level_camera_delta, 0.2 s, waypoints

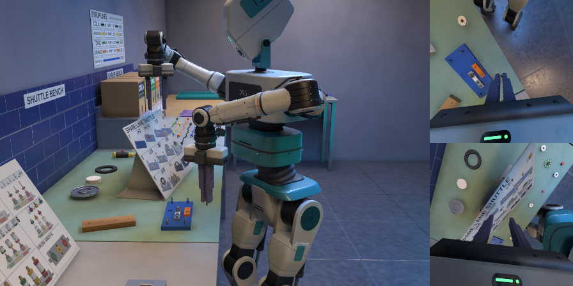R -228 254 1610, 0 100 -1, 95 0 32, 45. L -28 479 1207, 1 100 0, 90 -1 -43, 8. Base. Camera 565, 0 24 97, 100 1 0

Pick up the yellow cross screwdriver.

R486495515501537500500 L466505534500499501492 B500500500
